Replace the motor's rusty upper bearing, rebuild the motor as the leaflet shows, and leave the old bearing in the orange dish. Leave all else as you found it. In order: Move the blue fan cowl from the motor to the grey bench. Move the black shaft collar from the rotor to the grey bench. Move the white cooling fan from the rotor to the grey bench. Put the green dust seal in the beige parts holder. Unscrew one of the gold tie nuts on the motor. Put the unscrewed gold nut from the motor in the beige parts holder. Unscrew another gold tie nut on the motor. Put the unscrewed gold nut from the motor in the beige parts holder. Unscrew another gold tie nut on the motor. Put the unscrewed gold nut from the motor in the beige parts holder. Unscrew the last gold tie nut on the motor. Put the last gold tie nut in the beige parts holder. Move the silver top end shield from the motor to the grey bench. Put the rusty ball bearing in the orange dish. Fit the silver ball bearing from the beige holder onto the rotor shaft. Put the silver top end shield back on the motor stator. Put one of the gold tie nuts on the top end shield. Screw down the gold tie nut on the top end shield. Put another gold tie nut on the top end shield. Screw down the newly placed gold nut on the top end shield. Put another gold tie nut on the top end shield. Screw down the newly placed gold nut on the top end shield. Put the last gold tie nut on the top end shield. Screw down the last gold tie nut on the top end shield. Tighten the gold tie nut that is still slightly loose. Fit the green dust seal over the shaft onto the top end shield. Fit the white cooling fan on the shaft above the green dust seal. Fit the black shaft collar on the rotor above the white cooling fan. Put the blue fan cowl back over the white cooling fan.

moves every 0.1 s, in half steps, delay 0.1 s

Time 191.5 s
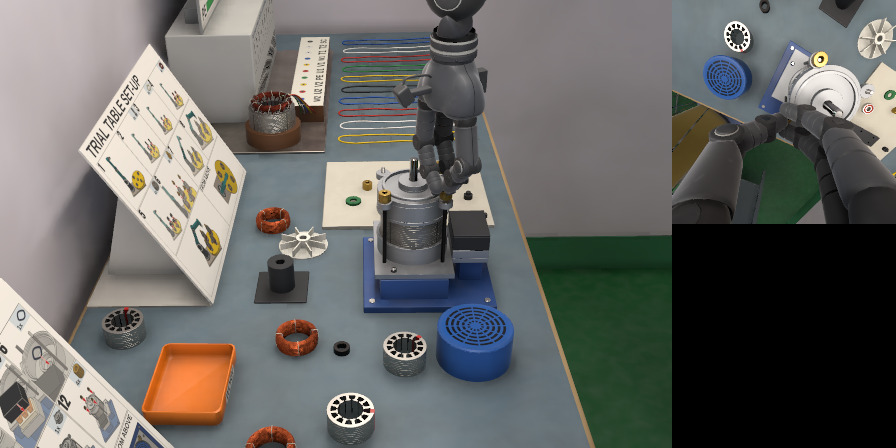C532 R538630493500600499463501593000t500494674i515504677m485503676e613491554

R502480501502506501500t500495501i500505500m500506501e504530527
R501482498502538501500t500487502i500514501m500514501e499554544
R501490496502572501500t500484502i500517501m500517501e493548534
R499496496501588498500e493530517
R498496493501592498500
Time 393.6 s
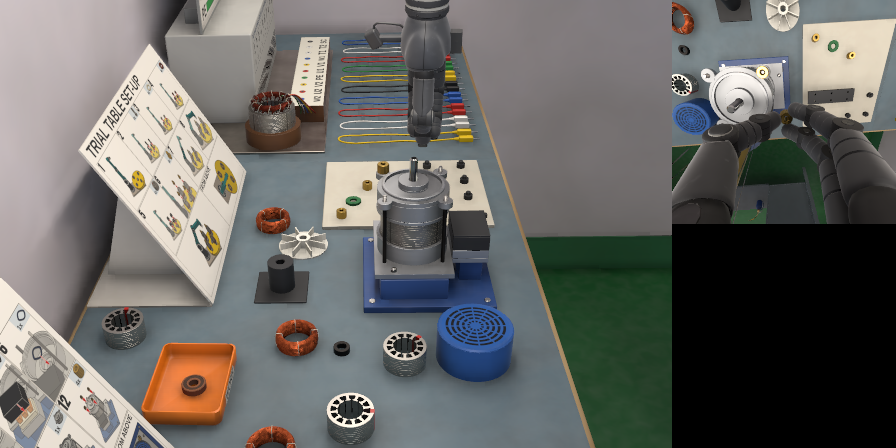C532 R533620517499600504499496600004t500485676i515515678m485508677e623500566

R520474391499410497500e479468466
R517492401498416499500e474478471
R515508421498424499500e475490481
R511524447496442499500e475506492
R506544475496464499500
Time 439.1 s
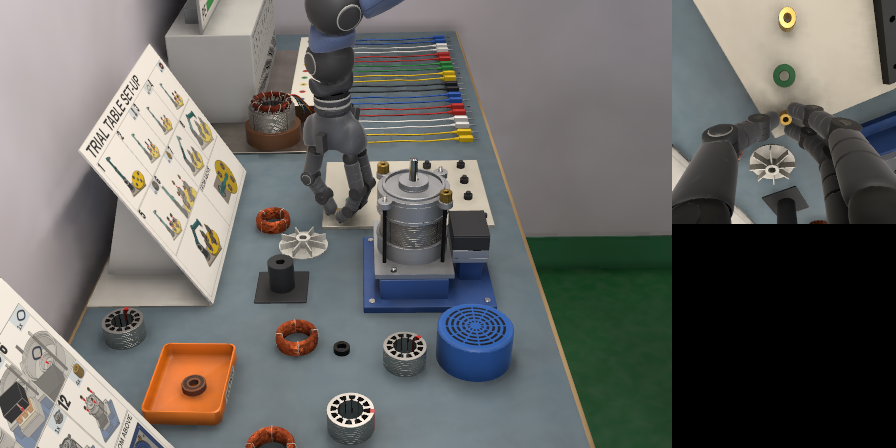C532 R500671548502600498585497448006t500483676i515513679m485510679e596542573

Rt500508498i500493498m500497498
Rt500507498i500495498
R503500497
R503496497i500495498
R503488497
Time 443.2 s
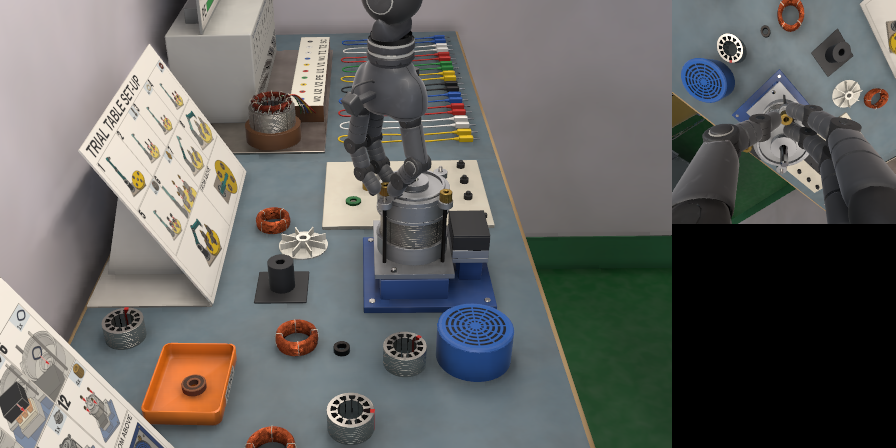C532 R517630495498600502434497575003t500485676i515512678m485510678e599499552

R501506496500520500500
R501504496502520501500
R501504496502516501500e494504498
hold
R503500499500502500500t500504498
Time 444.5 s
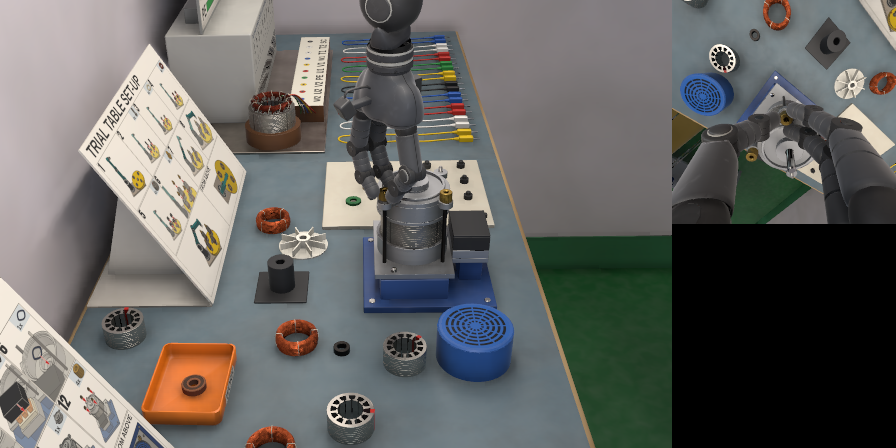C532 R517632494498600503446497584006t500483676i515513678m485510677e598500552

Rm500504501
Rt500501500i500502500
R501496496m500504502
R501492496
R501486498500498500500m500503501
R500480500496478499500i500499500m500501500
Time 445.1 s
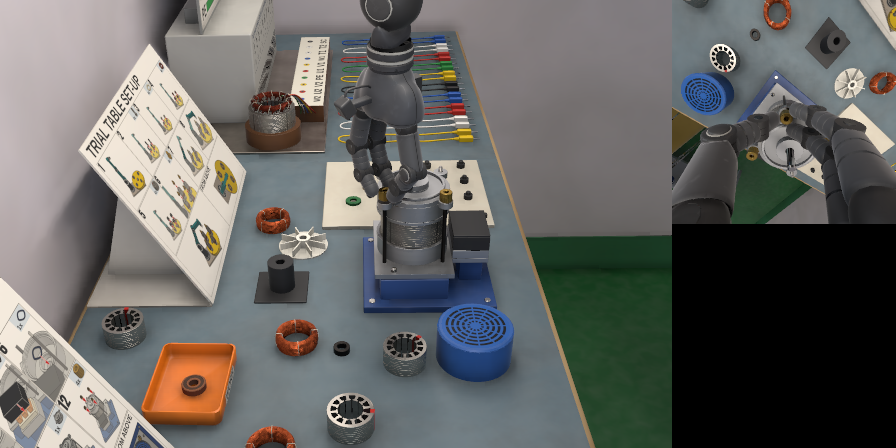C532 R517631495499600503446497584010t500483676i515516678m485515678e598499552

R499478502495460496500i500500499m500502500
R500486500497470497500t500499500i500501500
hold
hold
Rt500499500
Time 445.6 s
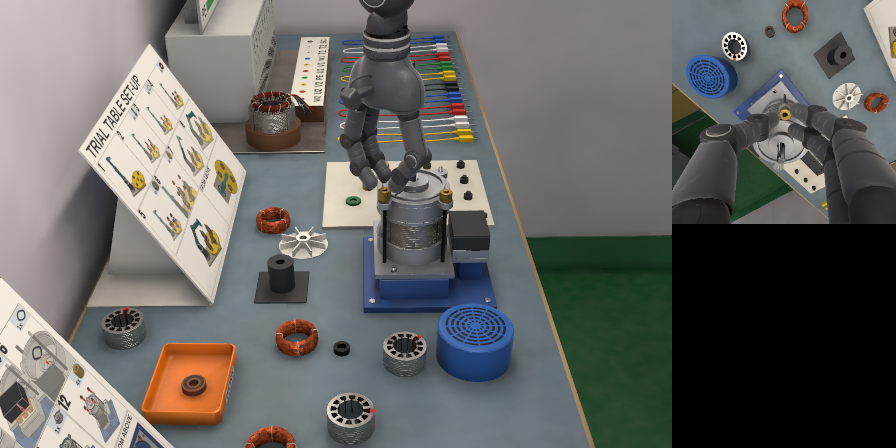C532 R517628495500600500430500572012t500482676i515517678m485517678e600498552

Rt500504500i500497500m500495500
Rt500505500i500496500m500494500
Ri500496500m500494500
Rt500505500i500495500m500494499
Rt500505500i500496500
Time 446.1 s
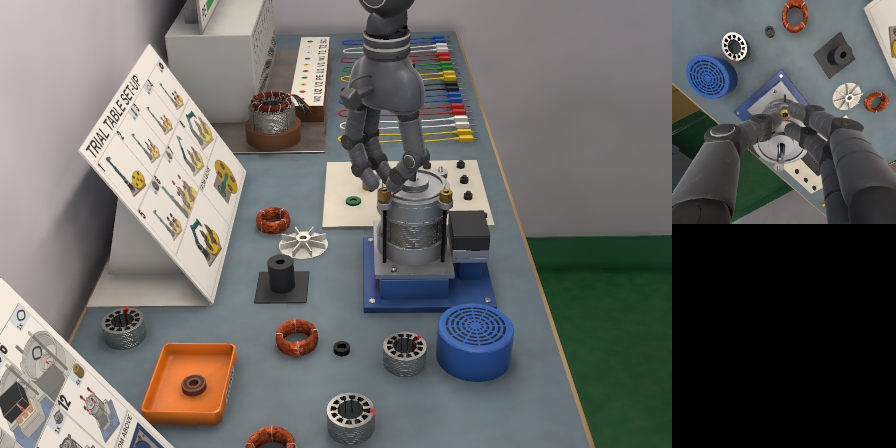C532 R517628495500600500430500572001t500487676i515513678m485510678e600498552

Rt500505500i500495500m500497500
Rt500501500i500499500m500499500
R499504496t500503499i500498499m500497499
R499512496500502500500t500506497i500496498m500494498
R499512497500512500500t500507497i500494498m500494498
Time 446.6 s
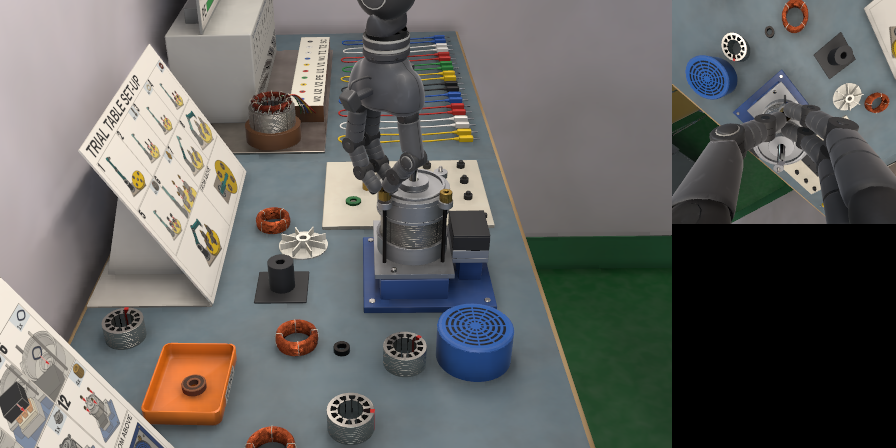C532 R517629495500600500431500572000t500493675i515508677m485506678e599499552

R498510499500526500500
R496508499502556501500e494518511
R496508499502584501500i500497499e494522513
R496508501502594501500e494526517
R497508501502596501500e494528517
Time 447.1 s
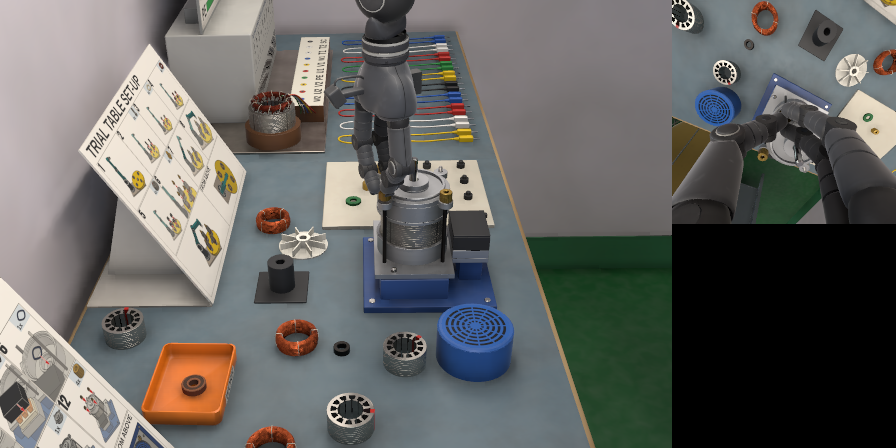C532 R516629494500600500482500598000t500493675i515506677m485505677e598503554

R497508501502596501500e493528515
R499508502502596501500e493528515
R499508502502598501500e493530515
R499508502503598499500e493530515
R499508502503598499500e493528515
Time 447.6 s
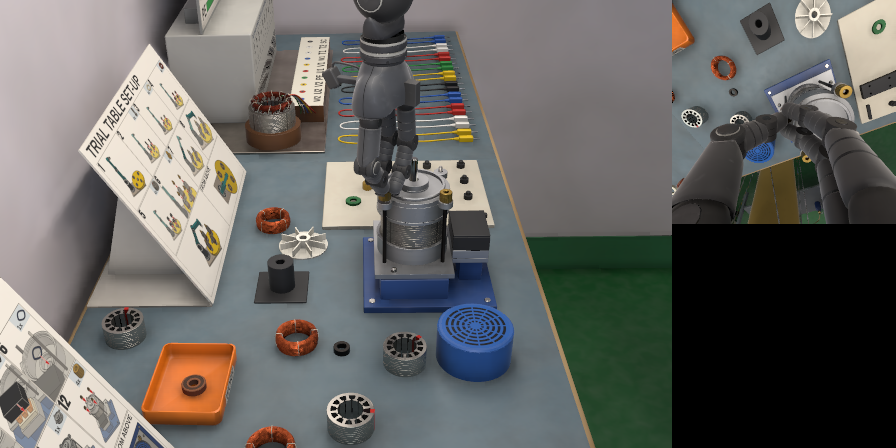C532 R515629494500600500567500574000t500494675i515506677m485505677e597509558

R501508503502598501500e494526513
R501508503502598501500e496526513
R503508503503598499500e494528513
R504508501501594498500e496526513
R504508501501594498500e494526511
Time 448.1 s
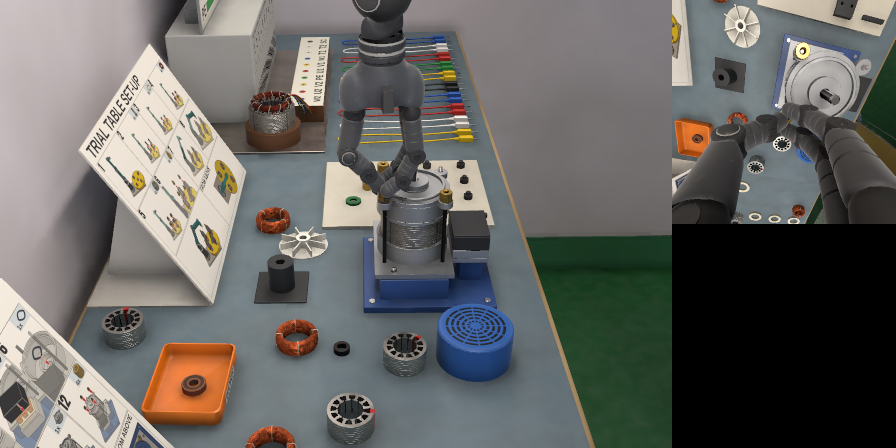C532 R515630495500600499600500491000t500494675i515506677m485505677e597514561

R504508501503594499500e494526511
R504508499503594499500e494526511
R506508500501594498500e496526511
R504508499501594498500e498526514
R505508497501594498500e496526511
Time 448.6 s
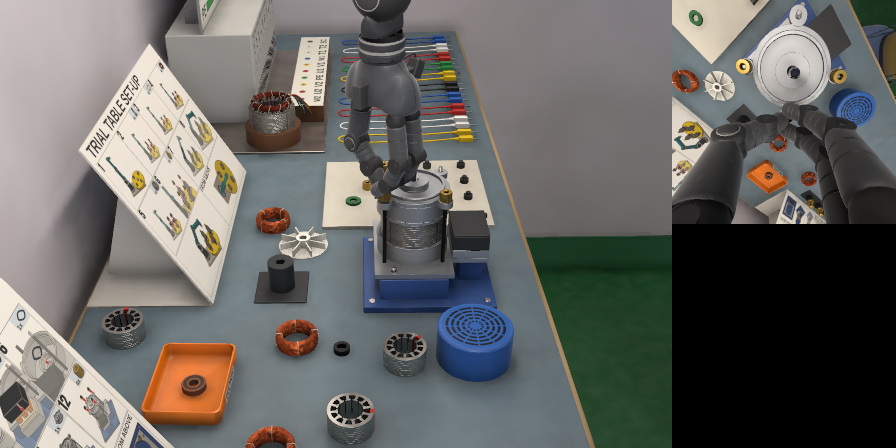C532 R515630496500600500556500417000t500494675i515506677m485505677e596519563

R505508497500594500500e497524510
R506508496500594500500e500524513
R504508495500594500500e498526512
R504508495501592498500e495526509
R502508494501590498500e497512503
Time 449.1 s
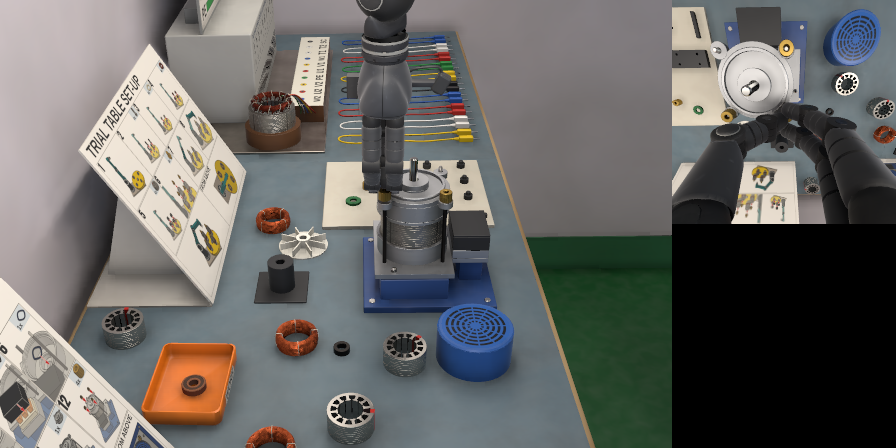C532 R516630496500600500470500405000t500494675i515506677m485505677e596523565

R502508494500590500500e503490497
R502508494500592500500e504496501
R500508494500594500500e499516508
R499508496500592500500e498524512
R499508496499594502500e500524513
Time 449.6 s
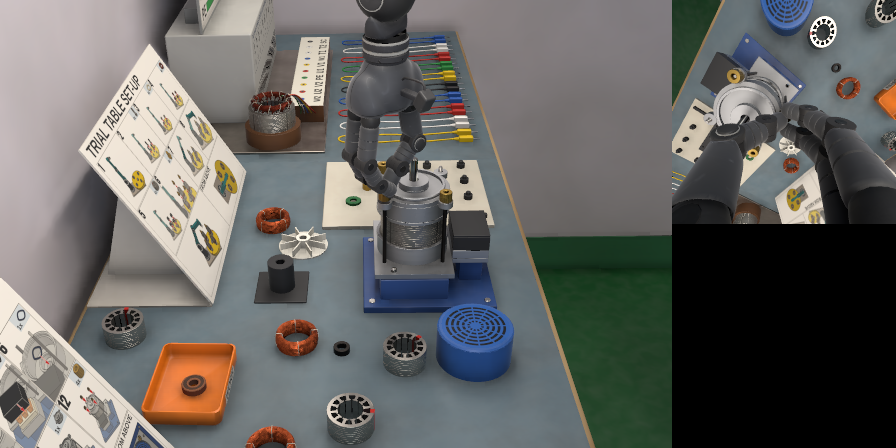C532 R517630495500600500408500462000t500493675i515506677m485505677e596522564

R499508496499594502500e499524510
R499508496500592500500e497526510
R497508495500584500500e497524510
R497508497499550502500e500516506
R499508497501516503500m500496498e502512507
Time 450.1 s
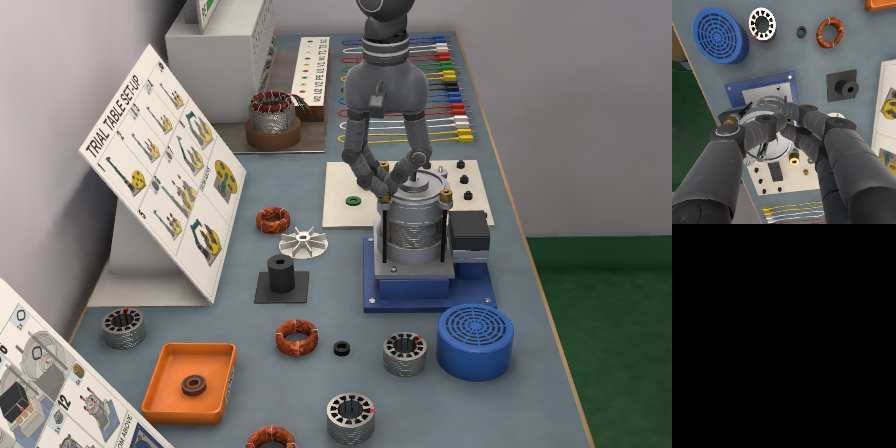C532 R517630495500600500406501535000t500493675i515506677m485505677e595525566

Re501510504
hold
R499506497
R499496497500494500500e504492499
R499488497500482500500e509468492
R499488497499454502500e512460489
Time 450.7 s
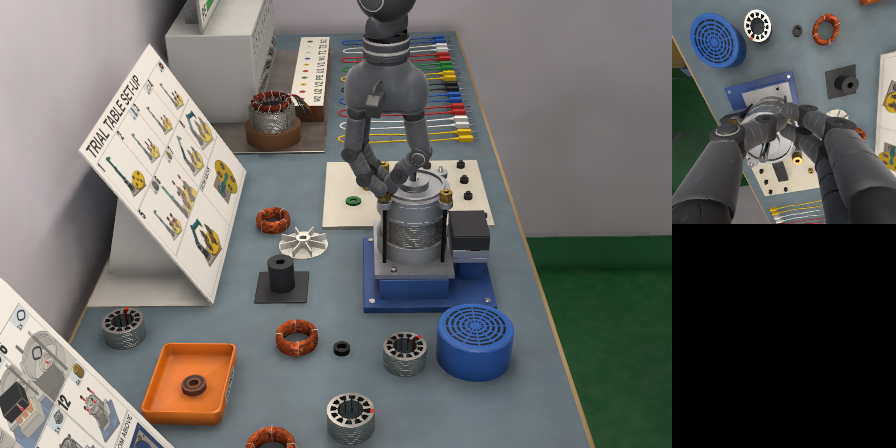C532 R516629495500600500405500532000t500493675i515506677m485505677e596522564

R503490497499430502500e511472493
R504494499500418500500t500504498i500499499m500497499e506486496
R502498501500412500500t500504498i500498499
R498496499499410502500t500505498i500497499m500496498e505488497
R500496500500408500500m500495498
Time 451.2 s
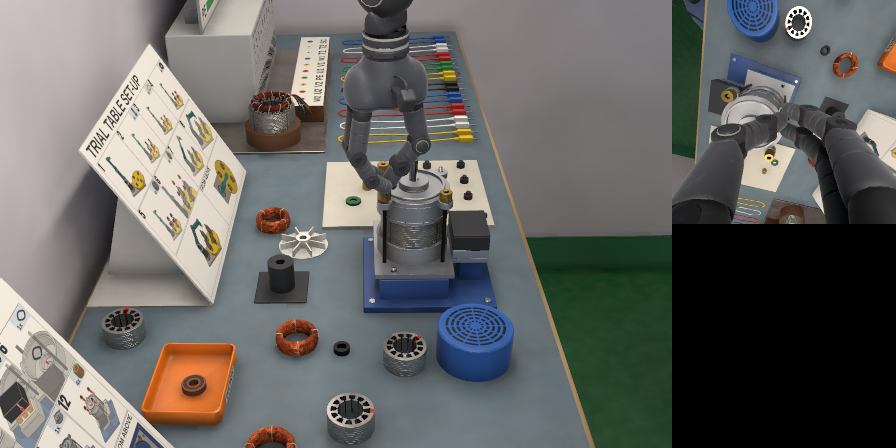C532 R516628495500600500408500462000t500494675i515506677m485505677e598516562

R501498498500408500500i500497499m500496498e502488494
R501498498500408500500t500501500i500501500m500499500
R501496498500408500500t500501500e502486492
R499498497500408500500t500501500
R499498497500408500500t500501500e501486492
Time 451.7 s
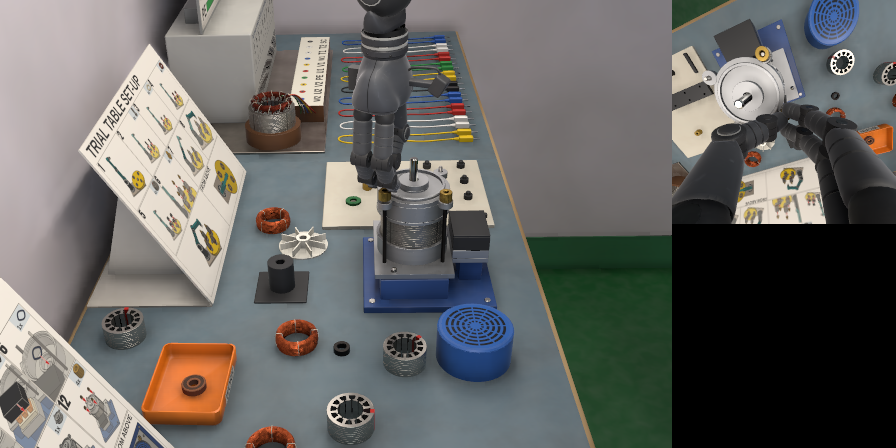C532 R516628496500600500471500404000t500493676i515507677m485506678e598511560

R501498498500408500500i500499500
R501496496500408500500m500499499e502484492
R501498496500410500500
R499498496500414500500e497502501
R499498496500412500500
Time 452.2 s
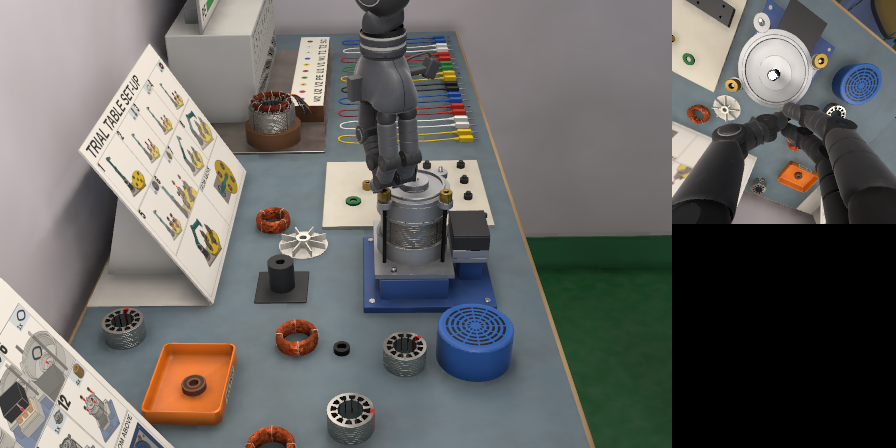C532 R516628496500600500555500417000t500493676i515507678m485506678e598507558

R499498496500408500500e502490494
R501496496500406500500
R501496496500404500500e503482490
R502498494498404499500
R501498496500404500500e502482488
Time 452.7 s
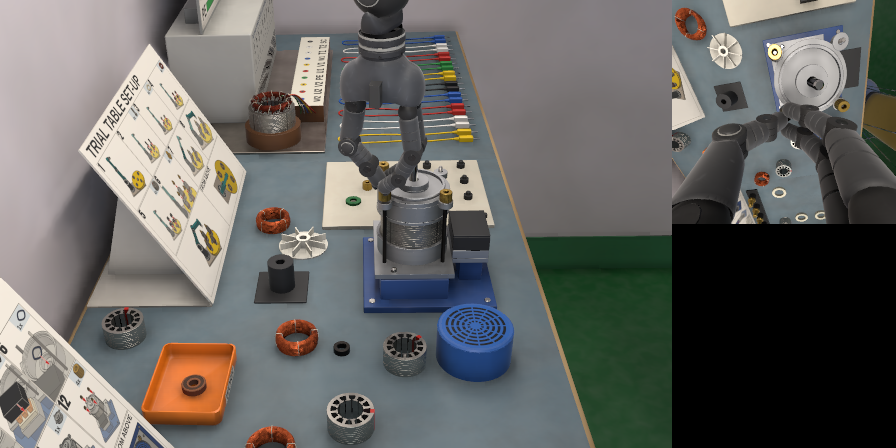C532 R516628495501600500600499491000t500494676i515507678m485506678e598503554

R501496496499402502500
R501496496500404500500e504482489
R501498496500404500500
R503498497500404500500e502480486
R504498495498404499500
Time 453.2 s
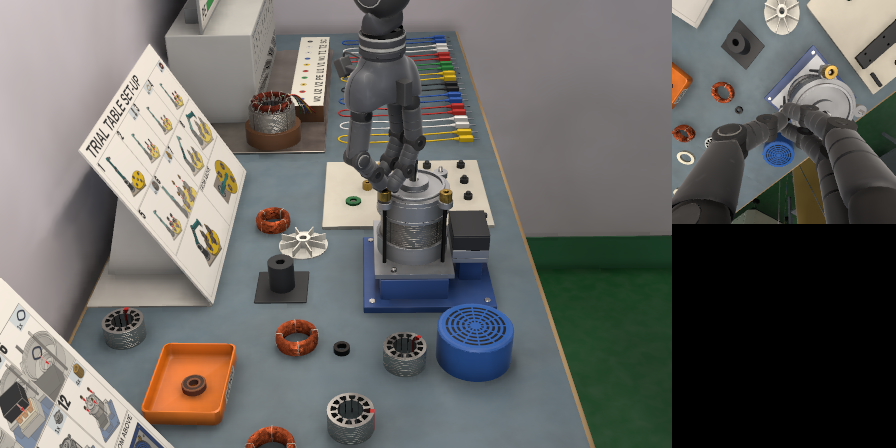C532 R516628495500600501567499574000t500494676i515507678m485506678e599496550

R503496497498404499500e504480487
R503496497499404502500
R503498497499404502500e503480484
R503498499500404500500
R503496499500402500500
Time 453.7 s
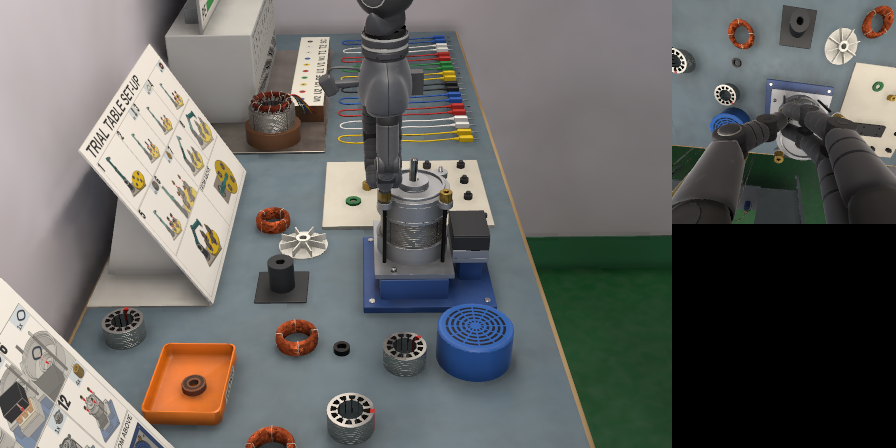C532 R516628495500600500480500598000t500494676i515507678m485506678e600490545

R503498497500404500500e501482484
R503500497500422500500e500482481
R503508499500462500500e495490484
R501512498500496500500e492500491
R501510498500516500500t500502499i500498499m500496499e491508501
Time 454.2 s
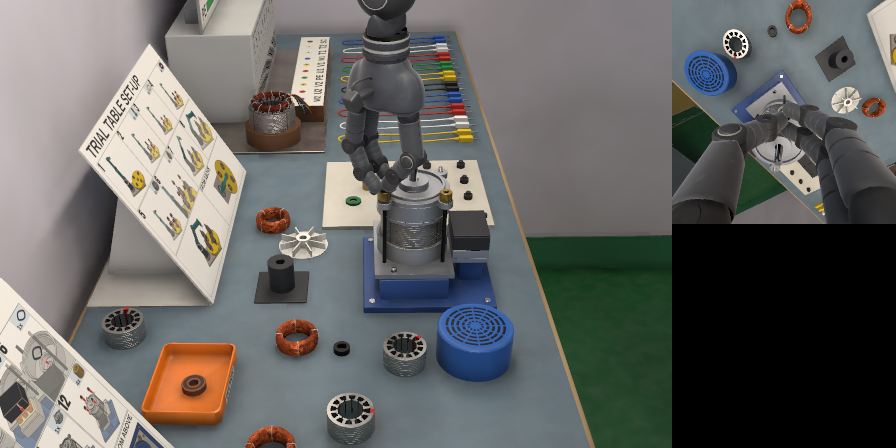C532 R516629495500600500426500567000t500494676i515507678m485506678e600485540

R499512497500538500500t500504498i500496498m500494498e491518514
R499512497500568500500t500505498i500495498m500493498e491528522
R498510499500590500500e492532525
R498510499502598501500e492534525
R498510499502600501500e490534524
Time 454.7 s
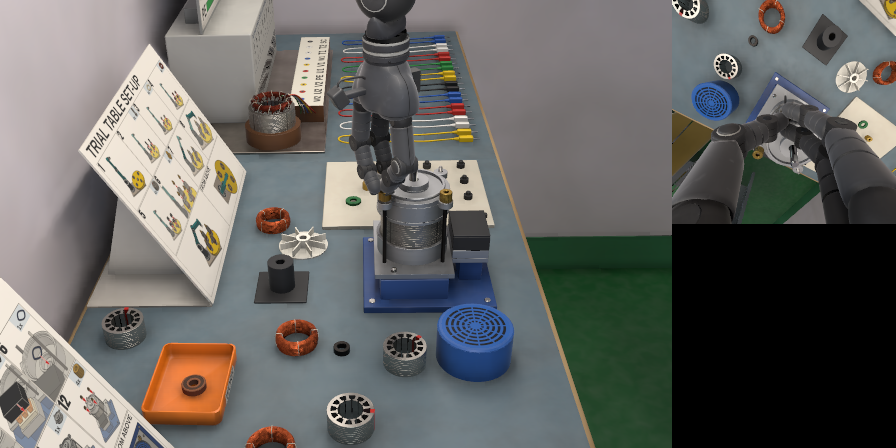C532 R516629494500600500473500596000t500494675i515506677m485505678e599490544

R498510499502600501500e490534524
R498510499502600501500e490534524
R499510502503600499500e491534522
R499510502503600499500e491532520
R500510500503600499500e491532520
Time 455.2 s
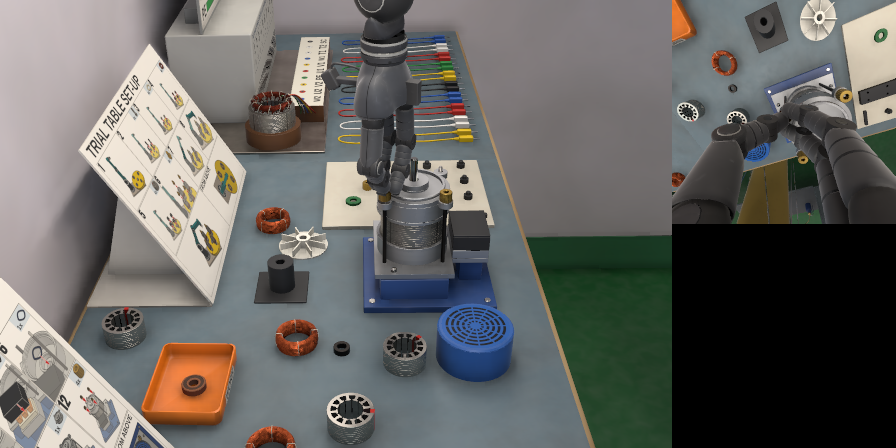C532 R516629494500600500561500579000t500495675i515506677m485505678e599496549

R501510503503600499500e491532520
R501510503502598501500e491532520
R502510501502596501500m500495498e494530519
R502510501501594498500e493530517
R504510501501596498500e493532517
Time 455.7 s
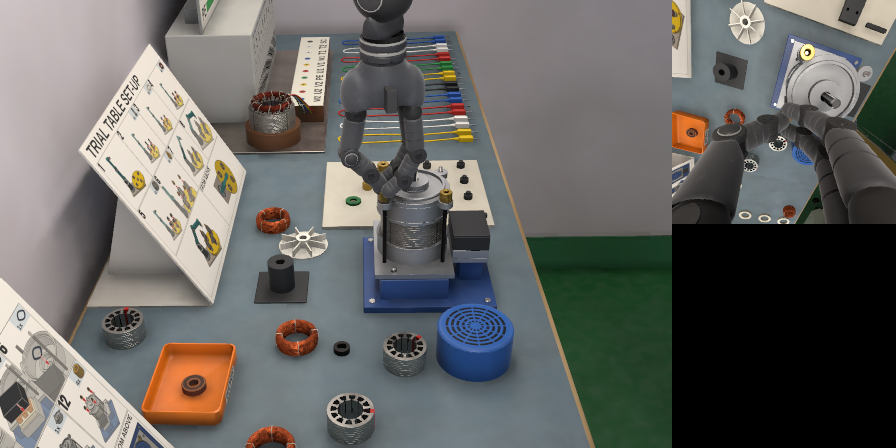C532 R515630495499600500600501499000t500496674i515506677m485505678e598503554

R504510501501596498500e492532518
R504510501501598498500e493532517
R504510499501596498500e493532517
R504510499501596498500m500494497e493530515
R503510499501598498500e493530515
